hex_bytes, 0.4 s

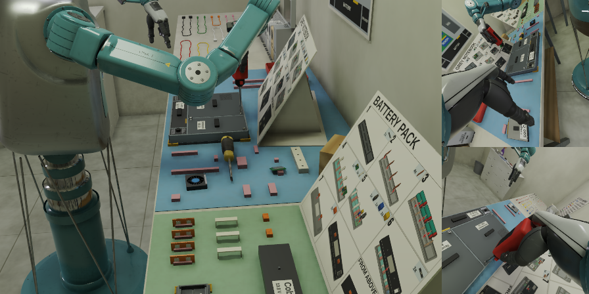R 34 438 1393, -9 99 8, -27 -10 96, 35, tips 18 13 124, 22 64 125, 4 63 125. L -234 454 1731, 1 100 0, -66 0 75, 62, tips 15 5 125, 15 -99 126, 6 -43 74. Base. Camera 624, -2 45 89, 100 5 0

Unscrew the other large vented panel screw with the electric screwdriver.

7F87F780B800800800C907F080080D8008008008008008008008008008008008005B2800800800800800800800800800800800800
